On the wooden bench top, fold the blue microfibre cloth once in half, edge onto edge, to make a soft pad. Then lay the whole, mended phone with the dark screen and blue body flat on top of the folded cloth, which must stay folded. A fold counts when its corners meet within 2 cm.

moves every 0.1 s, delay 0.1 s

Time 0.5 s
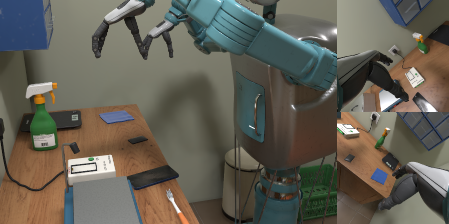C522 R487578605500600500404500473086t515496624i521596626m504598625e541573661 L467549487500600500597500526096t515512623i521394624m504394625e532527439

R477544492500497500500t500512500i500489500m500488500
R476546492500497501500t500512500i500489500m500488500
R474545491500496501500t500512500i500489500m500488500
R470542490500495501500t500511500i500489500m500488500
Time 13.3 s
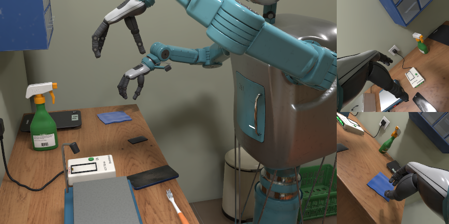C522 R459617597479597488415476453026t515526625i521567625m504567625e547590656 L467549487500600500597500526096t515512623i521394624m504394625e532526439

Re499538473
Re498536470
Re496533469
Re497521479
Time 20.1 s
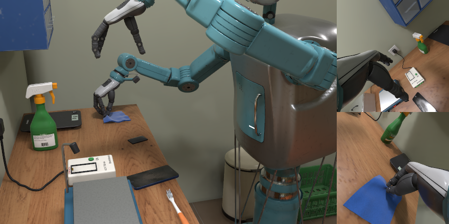C522 R435630587495600497413495451000t515537625i522551626m504551626e519607627 L466549487500600500597500526096t515512623i521394624m504394625e532527439

R519484508492500515500
R521490509491500516500
R521497509491500516500
R520504508491500516500
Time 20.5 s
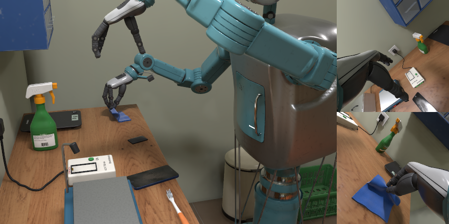C522 R443624590473595485417470453000t514537625i522551626m504551626e534611634 L467549487500600500597500526096t515512623i521394624m504394625e532527439

R518511508491500516500
R516515507491500515500
R511515505493500512500
R506513504496501508500
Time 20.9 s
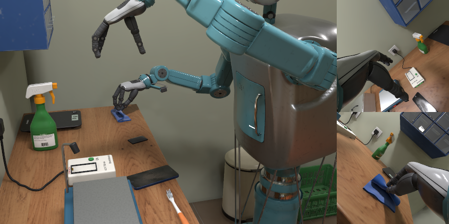C522 R450628593453584473427446459000t514538625i522551626m504551626e554617635 L467549487500600500597500526096t515512623i521394624m504394625e532527439

R502508502
hold
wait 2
R500500500t502513496i499493497m500497498
Rt501503498i499504500m500505499
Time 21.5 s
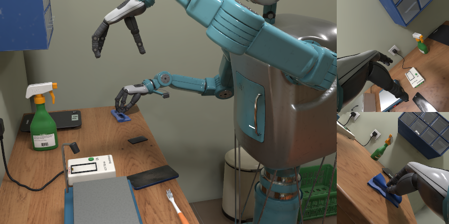C522 R450631594449581472429442461000t514538625i522551626m504551626e560618635 L467549487500600500597500526096t515512623i521394624m504394625e532527439

Rt501492499i499512500m500514500
Rt501488499i499515500m500514500
Rt501487500i500514500m500511500
Rt500493500i500507499
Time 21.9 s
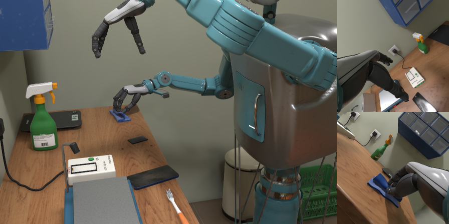C522 R450631593449581472429442461014t515533624i521561626m504563626e560618635 L467549487500600500597500526096t515512623i521394624m504394625e532527439

Rt500498500i500502499
hold
hold
hold
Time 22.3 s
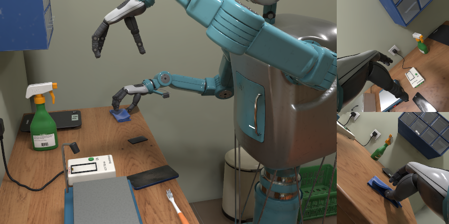C522 R450631593449581472429442461026t515526624i521568625m504568625e560618635 L467549487500600500597500526096t515512623i521394624m504394625e532527439

R502498501
R506494503501500498500
R509489504503500494500
R511483505505500490500
R510480506507500487500
